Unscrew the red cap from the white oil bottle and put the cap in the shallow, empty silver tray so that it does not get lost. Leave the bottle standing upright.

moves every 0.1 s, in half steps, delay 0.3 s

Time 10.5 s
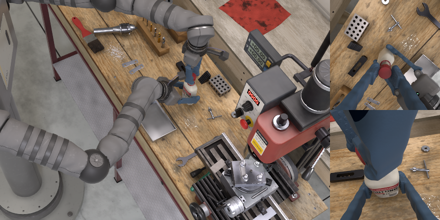C560 R548879491567563539552497415052e467827391 L545853490503600498452500412026e469798528

R500502497503500503540 L463484542500506503500
R501502498502500501540 L469488532
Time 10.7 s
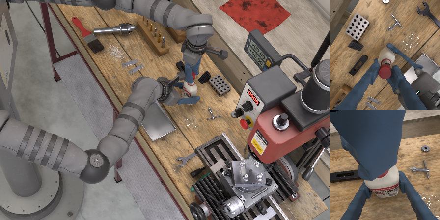C560 R548879491567563539552498415052e467827391 L544852492503600498451500413026e469798536

R500502500502500501540 L476492521500504503500
R501502498500500500537 L480492517
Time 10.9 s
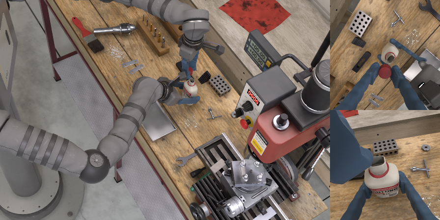C560 R548879491566564540552499415052e467827391 L541850496504600498449500414026e468798544

R500500500 L480492514
R498500499 L481492513500504500500
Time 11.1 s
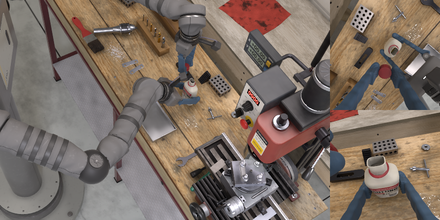C560 R548879491566564540552500415068e467827391 L538849498503600498448500414026e468798547

R493494496 L481492510
R485486490 L479492508502504501500
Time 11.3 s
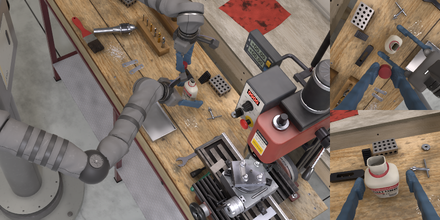C560 R549879491566564540552500415094e467827391 L536849500503600498448500415026e468798550

R470470479 L476494506500504503500
R455456466 L473496503500504503500
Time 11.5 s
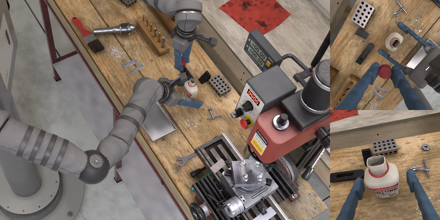C560 R548879491566564540552500415094e467827390 L535848500503600498447500415026e467798552

R441444448499500504500e484468430 L456500496500508503500
R436438430496500507500 L435504480502514501500
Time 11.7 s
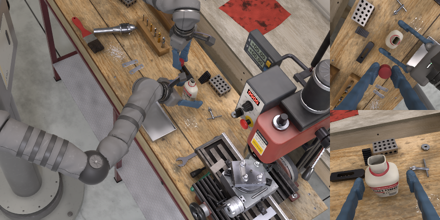C560 R547878490566564540552500415094e467826388 L533848501503600498446500416026e467798553

R436438412494500513500 L420520451502518501500
R440440399490500518500 L417538422500520503500
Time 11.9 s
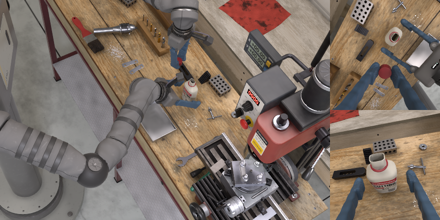C560 R544874487566564540552500415094e466824384 L531847501502600498445500416026e466798556

R447450387488500519500 L427560398502520504500
R455458378488498519500 L442574385502520504500
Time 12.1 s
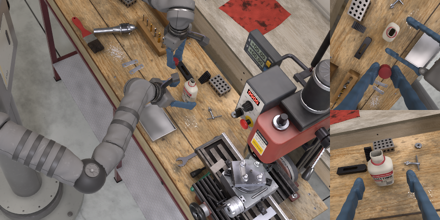C560 R537868480564566539552500415094e464820377 L525848499502600499441500419026e466800558

R463466372490498518500 L458586381500518503500
R469470366490500518500 L477596384500518500500
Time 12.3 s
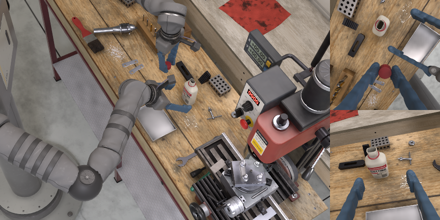C560 R534865474562569538552500415094e462815370 L520851494502600499438500422026e466803557

R474472363491500516500 L492604394500516500500
R479476364491500513500 L503608406500516500500
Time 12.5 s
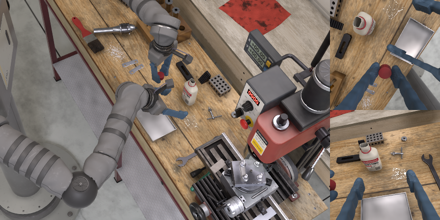C560 R530861462558574536552500415094e458811362 L515858482500600500433500426026e467806550

R484480379494500510500 L508592427500512500500
R488484404495500509500 L511572451500510500500
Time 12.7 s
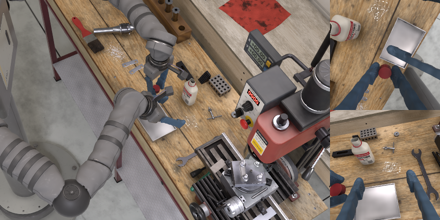C560 R528859454555576534552500415094e453807355 L514864476500600500430500428026e468811543

R493490438 L508544473
hold
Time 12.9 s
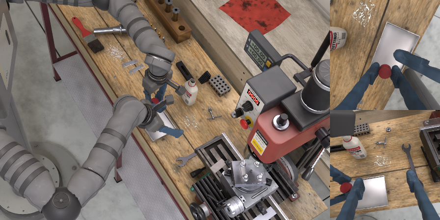C560 R526857441552579532552500415094e448805349 L514874467499600500427499432026e468815536

hold
hold
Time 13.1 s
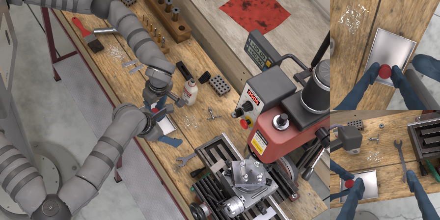C560 R525856435551580531552500415094e444804346 L515879464499600500425499433026e467817533

hold
hold
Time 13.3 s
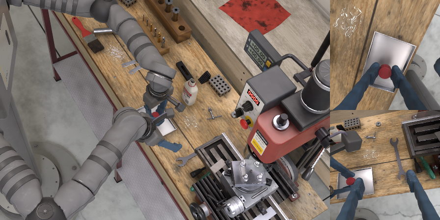C560 R525856434550581531552501415094e444803345 L515880464499600500425500434026e467818532

L499518502
L499532502
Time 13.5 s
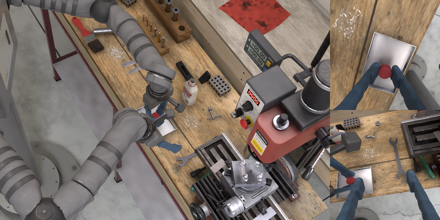C560 R525856433550581531552500415094e444803345 L515880464499600500425500434026e467818532

L500540503
L502532501498500499522
hold
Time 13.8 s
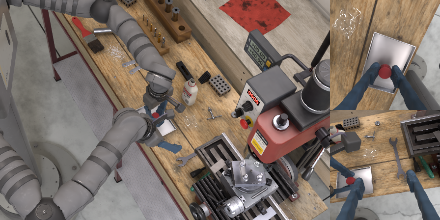C560 R525856433550581531552500415094e444803345 L515882464499600500425499434026e467819532

L500510500
hold
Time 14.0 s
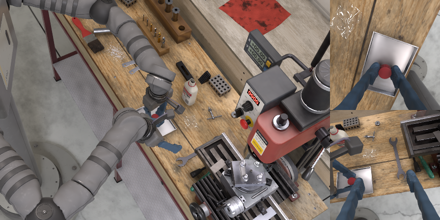C560 R525856433550581531552500415094e444803345 L515884464499600500425500434026e466821532

hold
hold
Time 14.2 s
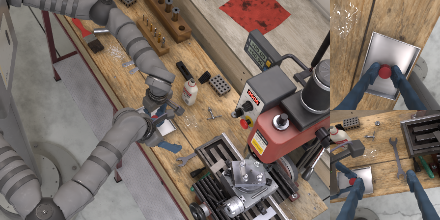C560 R525856434550581531552500415094e444803345 L515886464499600500425499434048e466821532

hold
hold
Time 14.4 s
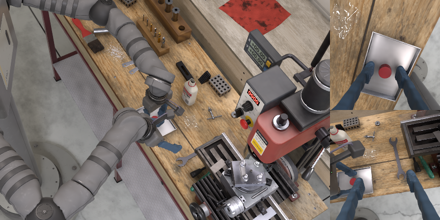C560 R525856434550581531552500415094e444803345 L515886464500600500425499434048e466822532

L501482498
L498460499
L494430500
L489408504
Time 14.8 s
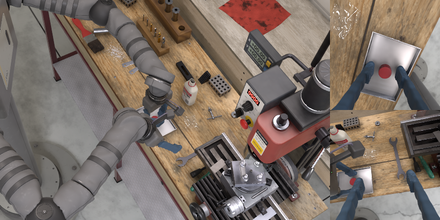C560 R525856434550581531552500415094e444803345 L515885464500600500425499434048e466821532

L483394507
L478390510e508442521
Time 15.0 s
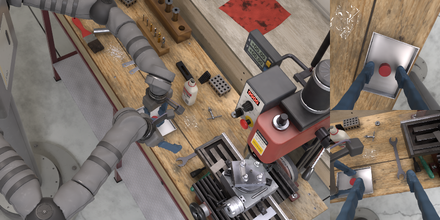C560 R525856434550581531552500415094e444803345 L515881464500600500425500434048e467819533

L475402510
L478422510
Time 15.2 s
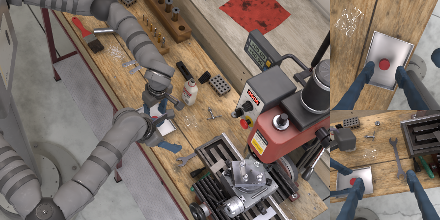C560 R525856434550581531552500415094e444803345 L514873464500600499425500434048e468814534

L485452508502500501500
L492474503
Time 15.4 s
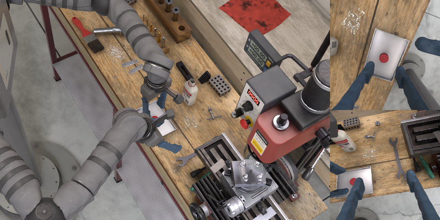C560 R525856434550581531552500415094e444803345 L511863465500600499425500434048e468810536

hold
hold
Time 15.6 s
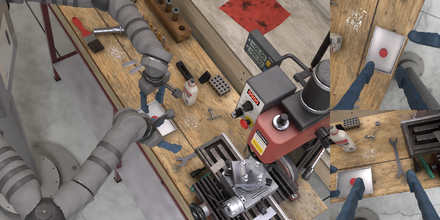C560 R525856434550581531552500415094e444803345 L510860466500600499425500434048e469807538

hold
hold
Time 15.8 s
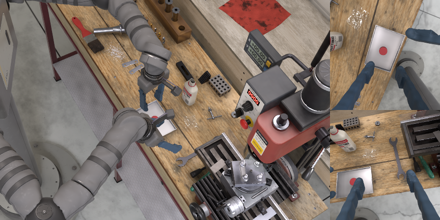C560 R525856433550581531552500415094e444803345 L510859466500600500425500434048e469806538

hold
hold
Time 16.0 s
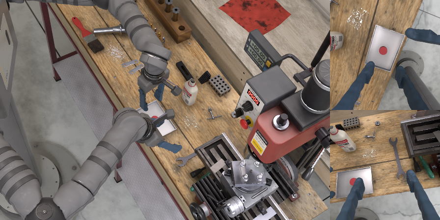C560 R525856433550581531552500415094e444803345 L510858466500600500425500434048e469806538

hold
hold
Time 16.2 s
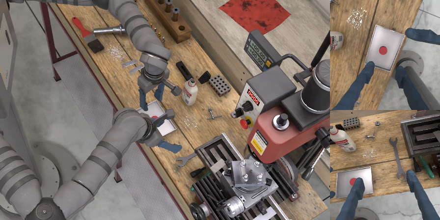C560 R525856434550581531552500415094e444803345 L510859466500600500425500434048e469806538

hold
hold
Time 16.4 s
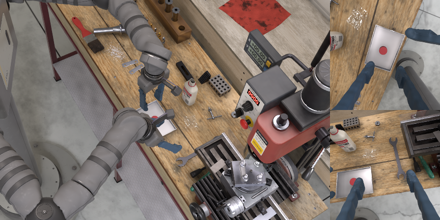C560 R525856434550581531552500415094e444803345 L510859466500600500425500434048e469806538

hold
hold
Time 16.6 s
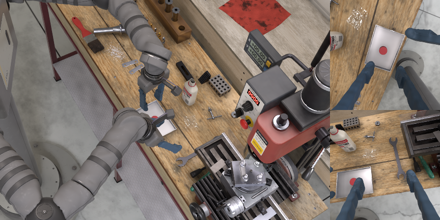C560 R525856434550581531552500415094e444803345 L510859466500600500425500434048e469806538

done
